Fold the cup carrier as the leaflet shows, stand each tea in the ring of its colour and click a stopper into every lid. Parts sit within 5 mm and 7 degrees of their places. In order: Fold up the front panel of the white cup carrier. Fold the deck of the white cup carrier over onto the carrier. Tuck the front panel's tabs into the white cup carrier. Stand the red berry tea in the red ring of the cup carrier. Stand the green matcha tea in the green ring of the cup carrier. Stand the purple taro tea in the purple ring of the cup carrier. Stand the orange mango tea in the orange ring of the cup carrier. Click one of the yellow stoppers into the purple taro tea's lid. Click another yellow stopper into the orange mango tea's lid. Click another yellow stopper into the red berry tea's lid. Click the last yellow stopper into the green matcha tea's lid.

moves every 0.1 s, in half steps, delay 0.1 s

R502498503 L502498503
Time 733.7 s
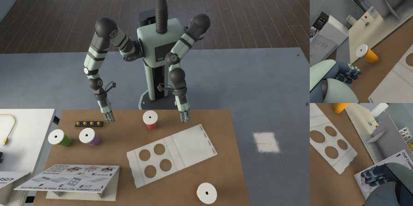C560 R427716358501600501532501405081t513490603i518589604m503589605r489590602e443614411 L522690343500600499469501595081t513510603i518411604m503411605r489410602e547626427

Lm500501500
Li498500500m500516499r500509501
Li496500500m500537488r500536496
Li496500500m501548468r502554473
Li497500500m502537463r502545457
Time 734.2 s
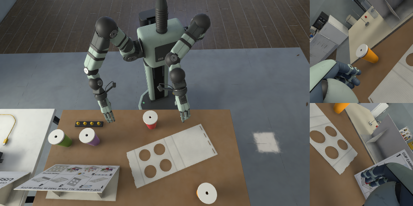C560 R427716358501600501532501405081t513490603i518589604m503589605r489590602e443614411 L523689343500600500469500595074t513510603i515411604m503437600r489433602e547626427

Lm502517472r502522461
Lm501504487
Lm500501494r500501493
Lm500500496r500500496
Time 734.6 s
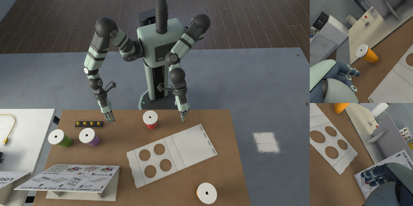C560 R427716358501600501532501405081t513490603i518589604m503589605r489590602e443614411 L523689343500600500469500595061t513510603i513411604m505463566r491467559e547626427

R501492502 L502494503r500499497
R501480502e499484498 L502480503e498484497
R499462503e498466497 L502462503e498466497
R500450504e501454497 L500448504e497456499
